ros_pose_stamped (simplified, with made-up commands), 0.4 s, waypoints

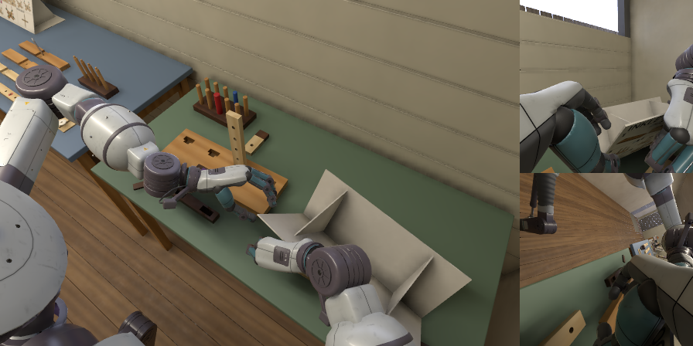R 533 -229 918, 45 21 -87, -41 91 1, 27, tips 24 25 134, 25 90 135, 9 55 92. L 577 -143 984, 10 -69 -72, -81 36 -45, 44, tips 21 -26 153, 30 -90 154, 6 -90 154. Base. Camera 291 -370 1637, 46 36 -81, 58 -81 -3
right_pose: {position: {x: 0.5326, y: -0.2287, z: 0.9177}, orientation: {x: -0.199, y: 0.946, z: 0.059, w: 0.250}}
right_gripper: {position: 0.0266}
right_thumb: {thumb_x: 0.0243, thumb_y: 0.0250, thumb_z: 0.1337}
right_index: {index_x: 0.0247, index_y: 0.0896, index_z: 0.1354}
right_middle: {middle_x: 0.0087, middle_y: 0.0545, middle_z: 0.0925}
left_pose: {position: {x: 0.5766, y: -0.1427, z: 0.9844}, orientation: {x: 0.443, y: -0.815, z: 0.349, w: 0.131}}
left_gripper: {position: 0.0438}
left_thumb: {thumb_x: 0.0215, thumb_y: -0.0258, thumb_z: 0.1529}
left_index: {index_x: 0.0295, index_y: -0.0900, index_z: 0.1544}
left_middle: {middle_x: 0.0058, middle_y: -0.0899, middle_z: 0.1542}
base: {forward: 0.0000, left: 0.0000, turn_left: 0.000}

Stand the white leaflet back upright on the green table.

right_pose: {position: {x: 0.5326, y: -0.2288, z: 0.9177}, orientation: {x: -0.200, y: 0.946, z: 0.059, w: 0.249}}
right_gripper: {position: 0.0269}
right_thumb: {thumb_x: 0.0243, thumb_y: 0.0240, thumb_z: 0.1337}
right_index: {index_x: 0.0245, index_y: 0.0896, index_z: 0.1355}
right_middle: {middle_x: 0.0087, middle_y: 0.0538, middle_z: 0.0922}
left_pose: {position: {x: 0.5687, y: -0.1789, z: 0.9864}, orientation: {x: 0.443, y: -0.815, z: 0.349, w: 0.131}}
left_gripper: {position: 0.0437}
left_thumb: {thumb_x: 0.0216, thumb_y: -0.0256, thumb_z: 0.1534}
left_middle: {middle_x: 0.0058, middle_y: -0.0891, middle_z: 0.1542}
base: {forward: 0.0001, left: 0.0000, turn_left: 0.000}
